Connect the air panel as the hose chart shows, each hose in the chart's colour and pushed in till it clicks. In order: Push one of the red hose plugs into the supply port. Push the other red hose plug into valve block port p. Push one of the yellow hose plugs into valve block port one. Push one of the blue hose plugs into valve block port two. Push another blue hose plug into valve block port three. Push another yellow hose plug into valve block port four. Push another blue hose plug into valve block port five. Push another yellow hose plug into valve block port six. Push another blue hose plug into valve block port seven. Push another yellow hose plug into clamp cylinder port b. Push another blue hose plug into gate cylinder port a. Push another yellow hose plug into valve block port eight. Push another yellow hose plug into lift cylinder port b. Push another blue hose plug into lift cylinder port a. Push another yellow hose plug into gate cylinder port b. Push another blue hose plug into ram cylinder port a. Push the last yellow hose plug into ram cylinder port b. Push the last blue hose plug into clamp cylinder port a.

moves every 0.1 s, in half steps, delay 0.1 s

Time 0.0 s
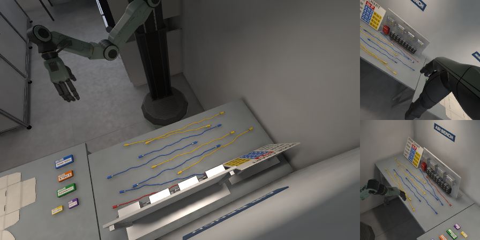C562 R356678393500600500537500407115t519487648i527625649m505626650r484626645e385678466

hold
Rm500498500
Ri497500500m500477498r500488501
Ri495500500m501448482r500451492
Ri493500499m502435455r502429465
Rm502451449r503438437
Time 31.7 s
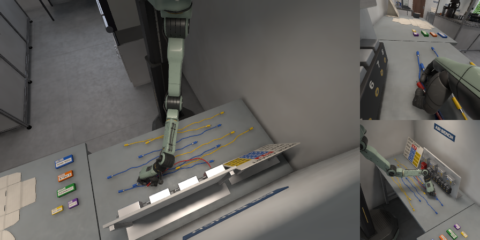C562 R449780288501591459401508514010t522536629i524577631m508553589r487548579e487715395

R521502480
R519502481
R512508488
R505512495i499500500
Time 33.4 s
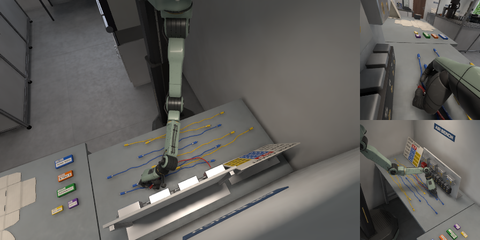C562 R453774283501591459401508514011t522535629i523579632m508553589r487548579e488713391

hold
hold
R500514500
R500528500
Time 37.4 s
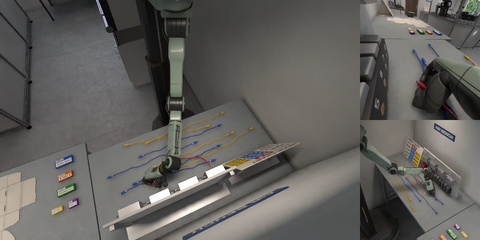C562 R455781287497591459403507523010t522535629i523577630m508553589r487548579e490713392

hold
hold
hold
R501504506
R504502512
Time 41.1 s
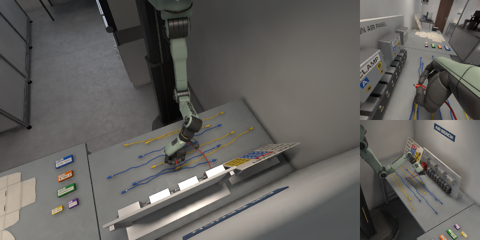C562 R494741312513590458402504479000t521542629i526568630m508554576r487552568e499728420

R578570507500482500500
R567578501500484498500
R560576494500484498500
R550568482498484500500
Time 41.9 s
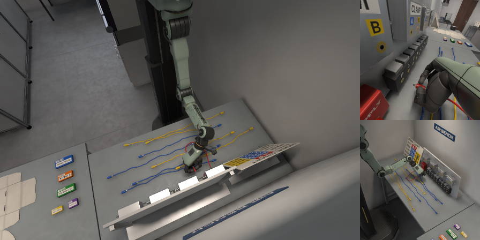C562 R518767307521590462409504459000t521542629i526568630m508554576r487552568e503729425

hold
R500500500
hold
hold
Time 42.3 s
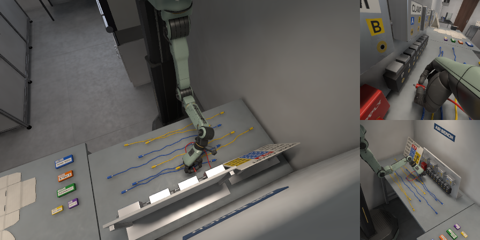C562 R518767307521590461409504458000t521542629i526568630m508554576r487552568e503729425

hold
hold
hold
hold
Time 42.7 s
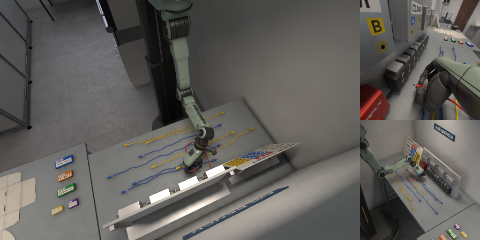C562 R518767307521590461409504458000t521542629i526568630m508554576r487552568e503729425

hold
hold
hold
hold
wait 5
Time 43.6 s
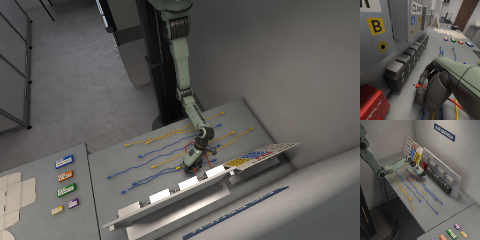C562 R518767307521590461409504458000t521542629i526568630m508554576r487552568e503729425

hold
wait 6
R460490490502508500500
R417480479502518500500
R402480474502522500500
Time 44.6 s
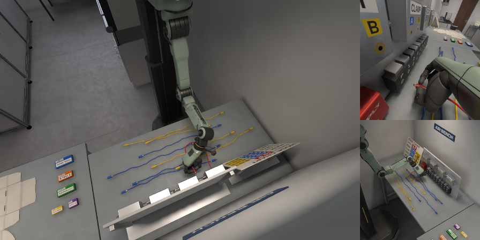C562 R515766306520590461408504461000t521542629i526568630m508554575r487552568e502729424

R404488471502522500500
R405500467502522500500
R409514467502524502500
R413528464502524502500
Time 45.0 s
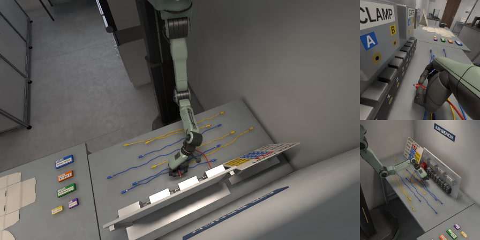C562 R493764300515590460403506476000t521542629i526568630m508554575r487552568e499727417

R419536463502524502500
R432536469502520502500
R449534474500516500500
R467530483500510500500
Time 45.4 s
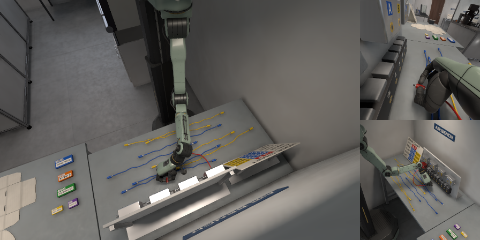C562 R475771292508591460400506493000t521542629i526568630m508554575r487552568e495722407

R482526489
R495526493
R499526496
R502516498
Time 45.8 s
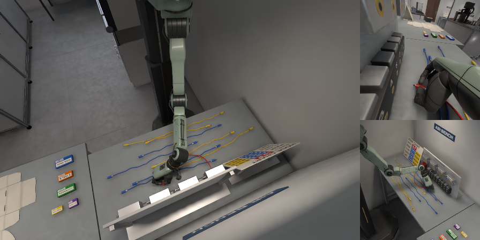C562 R470777289506591460400506497000t521542629i526568630m508554575r487552568e494720402

hold
hold
R500500502
hold
hold
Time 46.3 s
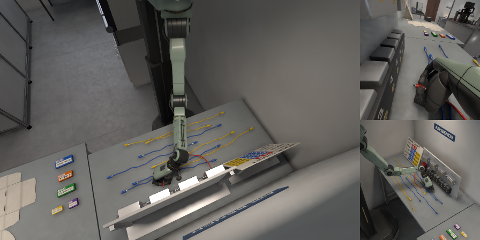C562 R470779289506591460400506497000t521542629i526568630m508554575r487552568e494720402

Rt502512493i501490494
Rt500501500i500499500
Rt500499500i500501500
hold
Rt500498500i500502500
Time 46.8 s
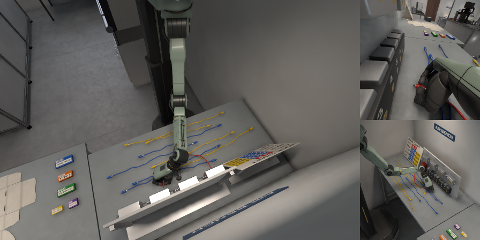C562 R470779289506591460400506497000t521541629i525568630m508554575r487552568e494720402

Rt500498500i500502500
Rt500496500i499505500m500499503r500499502
Rt501498500m500499507r500498506
hold
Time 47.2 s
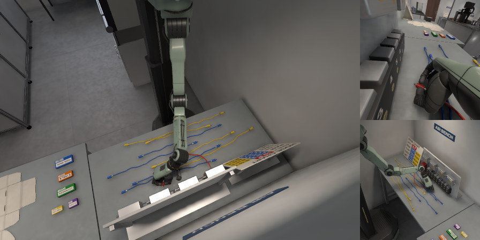C562 R470779289506591460400506497004t521539629i525571630m508554576r487552568e494720402

Rm500500507r500498506
R502504502m500500505r500499504
R503510508m500500505r500499504
R503512508
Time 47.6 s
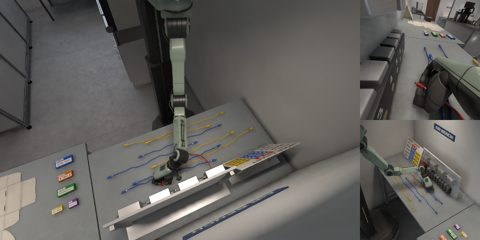C562 R470780289506591460400506497006t522538629i524574630m508553585r487549575e494720402

R503510504
R502508500r500500501
hold
hold
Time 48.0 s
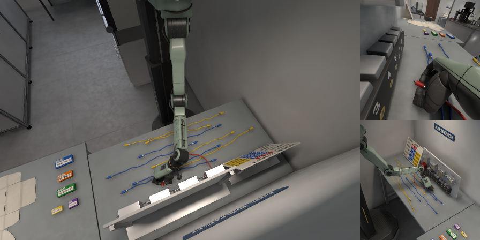C562 R471781290506591460400505497006t522538629i524574630m508553588r487549578e494720403

Rt500500499i499500501
hold
hold
hold
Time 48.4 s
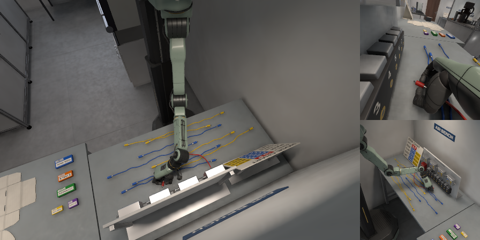C562 R471781290506591460400505497006t522538628i524574630m508553588r487549578e494720403

R500504502t500501501i500499501m500500502r500499502
R500500502t500504500i500496500
Ri500495500r500500501
Rt500504500i501495500
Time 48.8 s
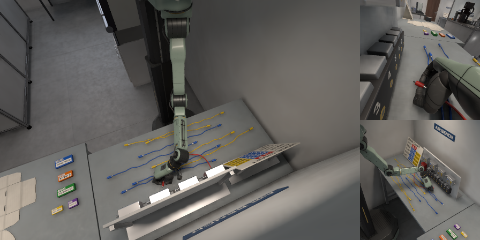C562 R471781290506591460400505497004t522539629i524573631m508552589r487548580e494720403

R500500500t501502499i501496498
R500496500500498500500t502512494i503488493m500500497r500501497
R500478500498488500500t503520489i504481488m500500496r500500496
R503454504496480501500t503522488i504479487
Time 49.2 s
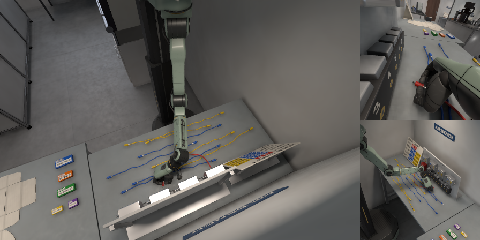C562 R471781290506591460400505497000t522542628i525569630m508553589r487549579e494720403

R515424516498480500500m500500496r500500497
R527406526498486500500t504521489m500500496r500500497
R538402532498488500500r500500497
R547408537500488500500t504521488m500500496r500501497
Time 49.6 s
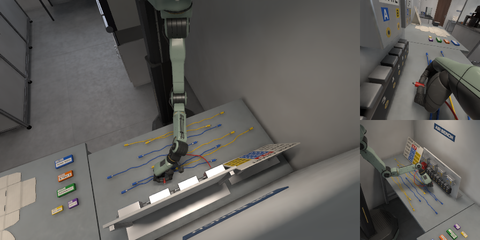C562 R474766293511591459401505484000t521543628i525568630m508553583r487549574e494724411

R558420543500488500500m500500496r500501497
R569434547500488500500
R582458551500488500500m500500497r500501497
R591482550500488500500
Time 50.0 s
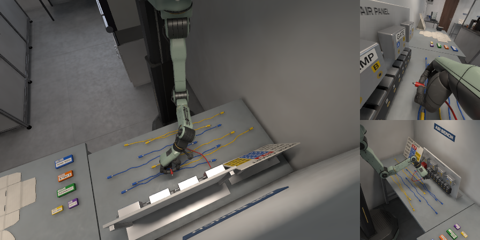C562 R487748302514590459403504475000t521543628i525568630m508553579r487550571e497727417

R592520541500488500500m500501498r500501498
R584552531500488500500m500501498r500501498
R574572516500488498500
R565578501500488498500
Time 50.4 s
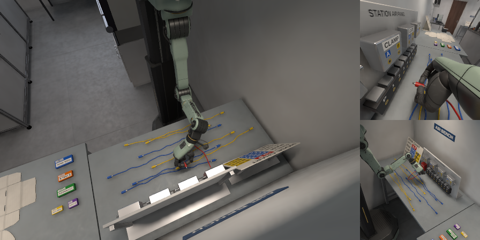C562 R506751312517590460406503466000t521543628i525568630m508553576r487551568e501730426

R549568480500490498500
R535552464500492498500
R518530473
R507508491500498500500
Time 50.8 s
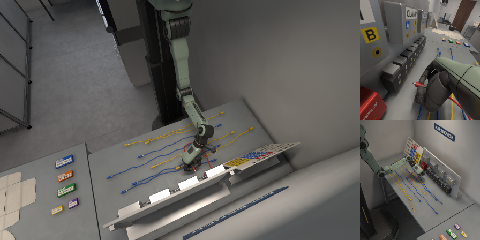C562 R517765308521590461409503459000t521543628i525568630m508554575r487551567e503730426

R500498500t504519490i504481488
Rt503515492i503485491m500501499r499501499
Rt503511495i502489494m500501498
Rt503509496i502491495m500501499
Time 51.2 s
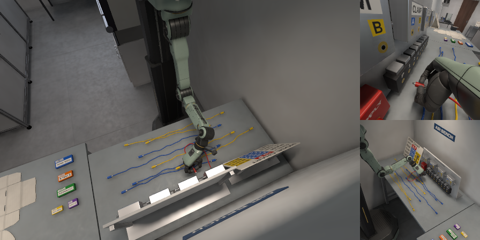C562 R518766307521590461409503458000t521543628i525568630m508554575r487551567e503729425

Ri501491495
Rm500500501r500500501
R501504494500500498500
R508518474498502498500
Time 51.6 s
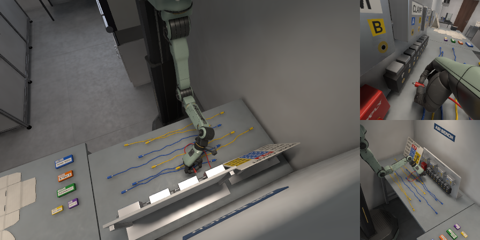C562 R518766307521590461409503458000t522543628i525568630m508555574r486552566e503729425

R512524462496502499500
R511514468t502510495i502490494m500499501
R507502481t502512494i502488493
R506496487t503514493i503486492
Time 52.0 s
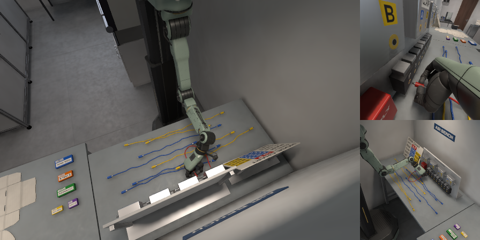C562 R520770301522589460409504459000t522543628i525568631m508555575r486552567e505728420

R505498491
R506498489t503515492i501485491
R506498489t504517490i494486491
R507496491t507520488i496485490
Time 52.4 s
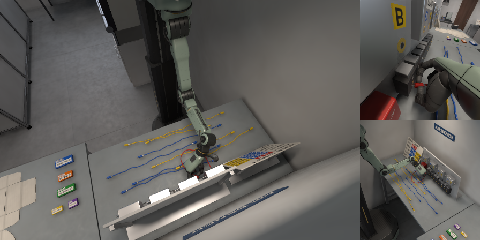C562 R521770298522589459409504459000t519543628i533565630m508554576r486552567e505727418

R507492495t509521487i501481487
R509490494
R507490493
R507492493
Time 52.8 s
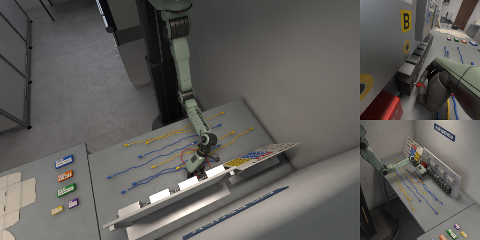C562 R522769298522589460409504459000t518544628i525567631m508554576r486552567e506726417

hold
hold
hold
hold
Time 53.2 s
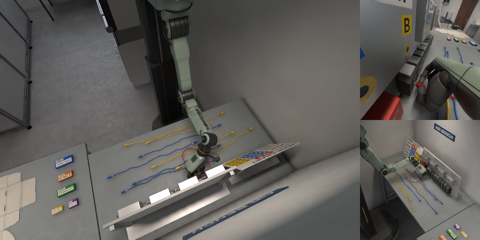C562 R522768298522589460409504459000t518544628i526567631m508554576r486552567e506726417

R505496493
R499498504
R489498520
R482496537t509521488
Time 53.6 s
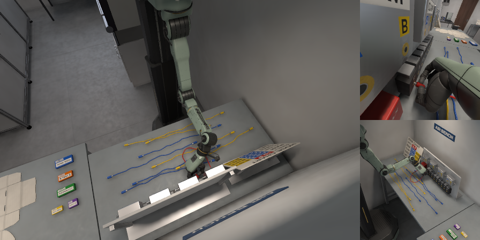C562 R522768299522589459409504459000t520544628i526567631m508554576r486552567e506727418

R479490544t508518491i503484489m500501499
R487490531t507514493i502487492r500500499
Rt506515492i502486491
Ri502487491
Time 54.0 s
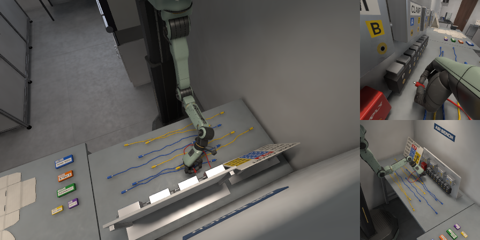C562 R518766306522589459409504459000t522543628i527567631m508555575r486552567e503729425

Rt504511495i497490493
Rt504510495
Ri500491495r500500501
R500500500
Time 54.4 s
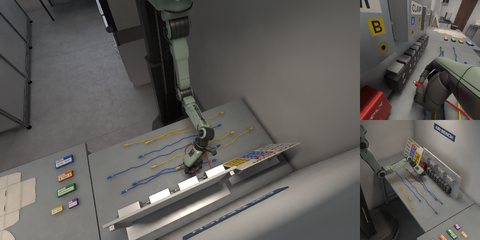C562 R518767306522589460409504459000t523543628i526568630m508555575r486552566e503729425

R504514485502500500500
R509526468502498502500
R509520468t504511494m500499501
R507506479500500500500t503514493i501488493
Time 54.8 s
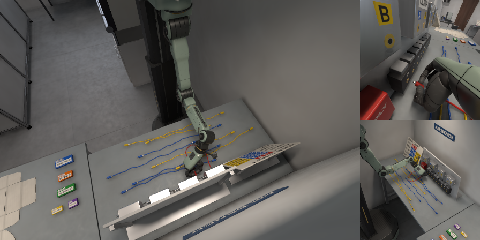C562 R519770302521589461409503458000t523543628i526568631m508555575r486552567e504728422

R506498485
R506496489t503510495i501492495
R507498491
R505498491
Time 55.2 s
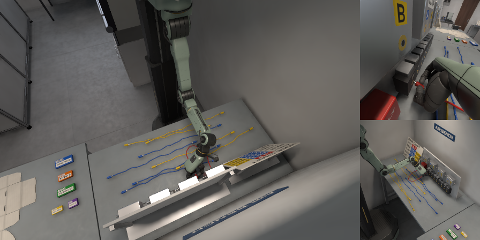C562 R521771299521589461409504458000t523543628i525568630m508554576r486552567e505727418

R506494489t503512493i502489494
R507490491t502514493i502487493
R511486490t503516491i503485491
R512484490t503518490i504483490
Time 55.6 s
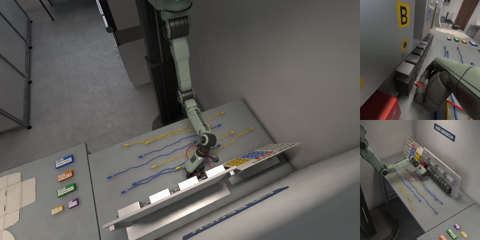C562 R521770298521589461409504459000t523543628i524568630m508554576r486552567e506726417

R507488493t504521488i504481488
Ri504480487
Rt504521487
R505492493
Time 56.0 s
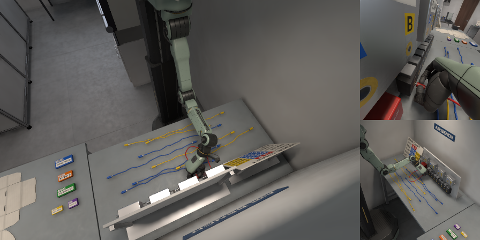C562 R522769298521590461409504459000t523544628i524568631m508554576r486552567e506726417

hold
R510490488
R515486483
R519488479
R518490477
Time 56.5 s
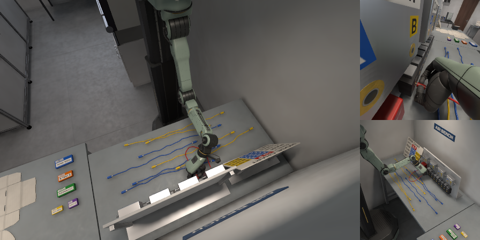C562 R522769297521590461409504459000t522544628i524569631m508554576r486552567e507725416

R519488479t504520488i505479486
R514486486
R509488492
R502490502
